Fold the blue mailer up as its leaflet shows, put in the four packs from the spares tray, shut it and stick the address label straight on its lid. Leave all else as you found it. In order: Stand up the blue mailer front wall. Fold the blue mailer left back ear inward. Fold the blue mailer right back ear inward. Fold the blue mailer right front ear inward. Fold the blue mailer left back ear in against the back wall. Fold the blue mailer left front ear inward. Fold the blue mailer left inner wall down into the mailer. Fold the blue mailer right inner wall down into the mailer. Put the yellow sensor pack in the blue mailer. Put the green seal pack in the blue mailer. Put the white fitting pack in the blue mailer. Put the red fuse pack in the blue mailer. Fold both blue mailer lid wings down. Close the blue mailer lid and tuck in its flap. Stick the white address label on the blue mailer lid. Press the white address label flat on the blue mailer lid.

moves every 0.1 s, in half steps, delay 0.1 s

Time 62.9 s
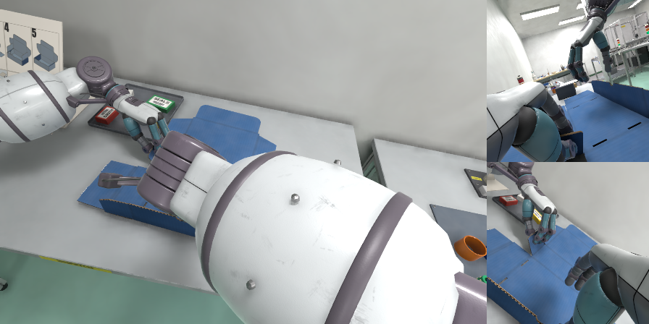C548 R488618328500600500509500600070t521514653i530603655m506606654e561529221 L457635372535585462414545522000t522454652i529437653m506435654e343611321

R506558515
R503556507
R500556500
R500556500e503540507
R502554499 Le499500498
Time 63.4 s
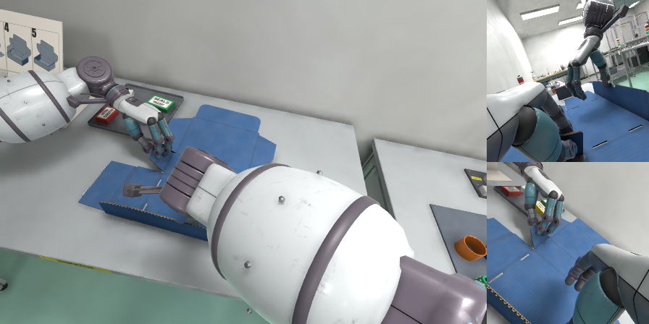C548 R489632333500600499506501600072t521512653i530604655m506604654e560536226 L457636372535586462414545522000t522454652i529437653m505435654e343611321

R502552499e502538506
R501530504 Le501488497
R500534496e501526504
R499524498
R497512503
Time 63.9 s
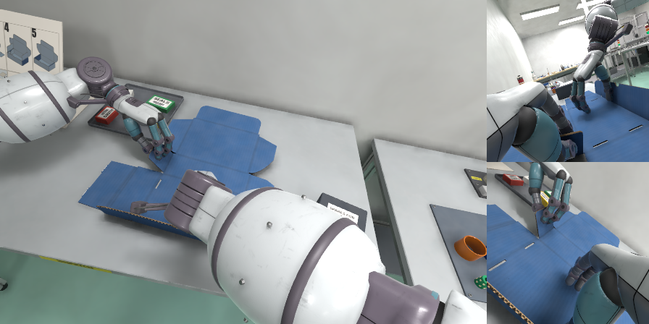C548 R490643332500600499506501600072t521512653i530604655m506604654e560544227 L457636372535585461413545522000t522454652i529437653m505435654e343611321

R497518499
R499516498
R501518497i500501500
Lt502477491i500515493
R501518497500500500500
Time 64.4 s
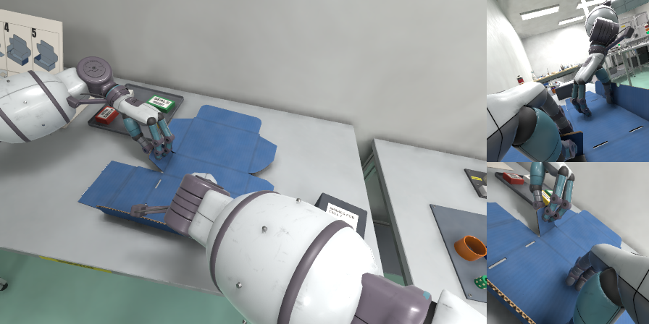C548 R489644333500600500506500600071t521512653i530604654m506604654e560545228 L457635372535586462414545522000t522454652i529437653m505435654e343611321

hold
hold
Rm500501501 L505498496507498502500
Rt500499500i500501500 L508494488513496501500
Ri500502501 L509492479518496502500
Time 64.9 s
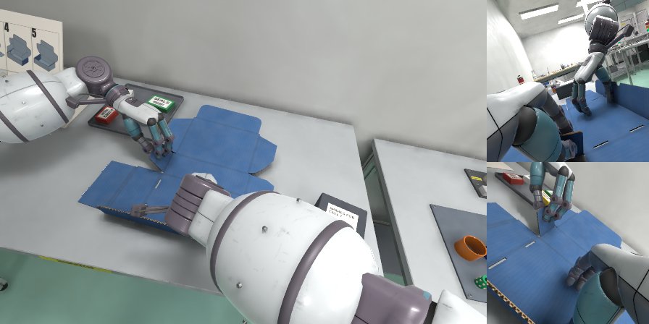C548 R489644333500600500506500600071t521512653i530603654m506604654e560545228 L458635372535587465413544523000t522454652i529437653m505435654e342611320

L509492473520496503500
L510494470520494503500
Ri500502500 L508496467522494502500
L504500466520496503500
Rm501502501 L500502463520496503500
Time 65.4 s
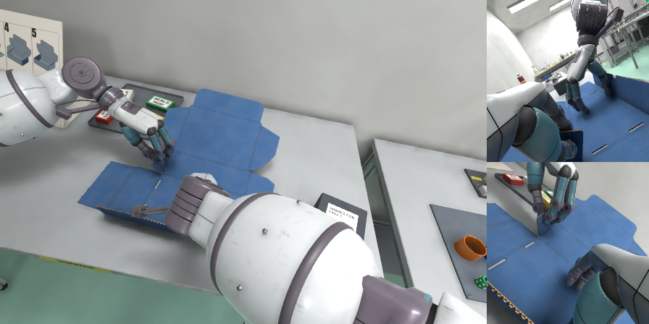C548 R489644333500600501506499600072t521511653i530603655m506603655e560545228 L459634366533593484411537527000t521454652i529436653m505436654e333611318

Ri500503500 L500506463520496503500
Rt502501501i500503500m500503501 L500510463520496503500
Rt502502501m500504501 L499514466520496503500i500517492m501506497
Rt503503501 L498520468520496501500e463494487
Rt503502500m499503500 L496524469520498501500
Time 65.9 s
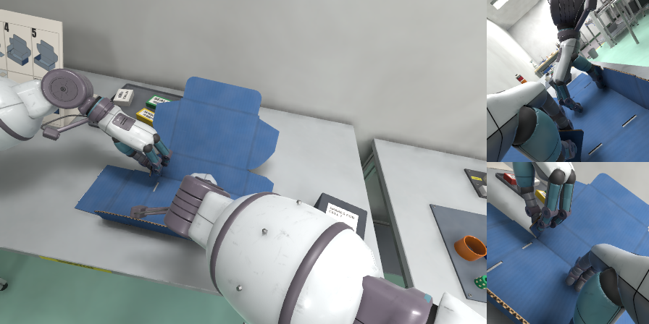C548 R489644333500600501506499600074t520509653i530604655m506602655e560545228 L459634359531595505409528529000t521454652i531436654m506437653e323610315

Rt502505500i500498500m499501500 L497528471519498503500
Rt502510500i500494500m499498500 L499532475515498505500
Rt502514500i500492500m500497500 L500532478512498504500
Rt502513500 L500530483510498503500
L500528489507498502500
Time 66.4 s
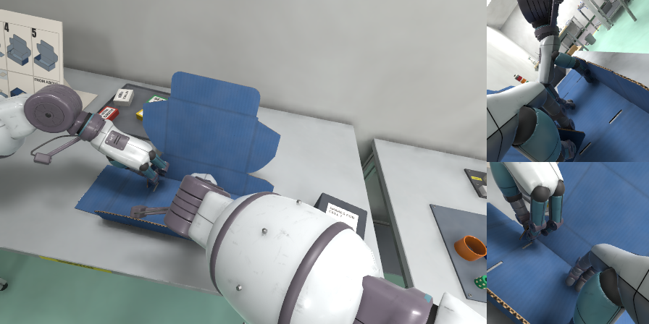C548 R489644333500600500506500600069t520512653i530602655m506601654e560545228 L458638353529593523407521530000t520453651i533436654m506436653e316608313

R501518502t502507500i500497500m500501500 L500526496t505478492i496518491
Rt502504500i500498500 L502524499
Rt502502500i500499500m500502500 L503522501
Rt501501500i500500499
Rt501500500m500502500 Lt508479492
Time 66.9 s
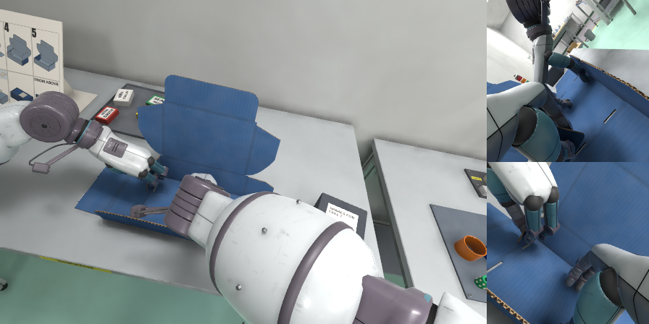C548 R489644333500600500506500600067t520514653i530602655m506602654e560545228 L457639352528592526407520530000t519453651i529436654m506435654e314609311

Ri500501500
Rt501499500 L501520504
R503516501 L501522497503498497500
R503514501 L500526489509496494500
R499514498500504500500i500502500 L499526486510498494500
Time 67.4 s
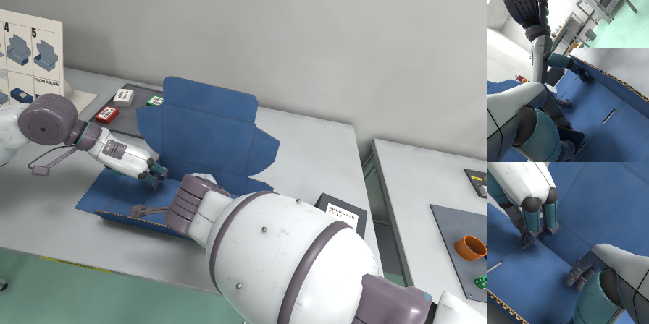C548 R489644333500600500506500600068t520514653i530601654m506603654e560545228 L457640352530591529407521530000t519452651i529436654m506435654e313609311

R497512493500506500500 L497522488509502494500
R495512487500510500500 L498516490503508497500t509479493i500519490
R491512482500512500500 L498512494499512498500
R487512477500514500500 L499510496496514501500
R486512475500516500500 L499512496496516501500
